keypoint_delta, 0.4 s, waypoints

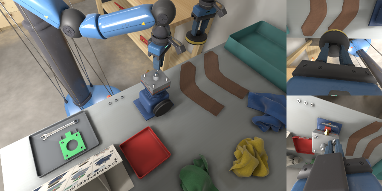R 62 494 497, 0 100 0, 55 0 84, 12. L 268 482 715, 0 100 0, -93 0 -37, 36. Base. Camera 1589, 0 82 57, 100 0 0

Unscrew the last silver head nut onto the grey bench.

R438493488517500516518498480 L499499500534500513467500486 B500500500
